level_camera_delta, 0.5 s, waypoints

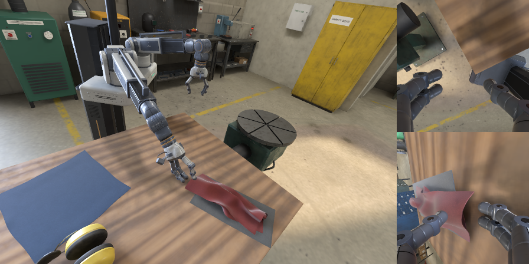R 41 572 465, 58 70 -43, -56 72 42, 42, tips 0 -30 146, 12 29 146, -12 29 147. L 49 436 967, 0 100 0, -99 0 -16, 58, tips 0 38 146, 12 -37 147, -12 -37 146. Camera 609, 8 60 80, 99 -14 0

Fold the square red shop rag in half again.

R538500484500500500501t500500500i500500500m500500500 L500500500500500500501t500501500i500500500m500500501
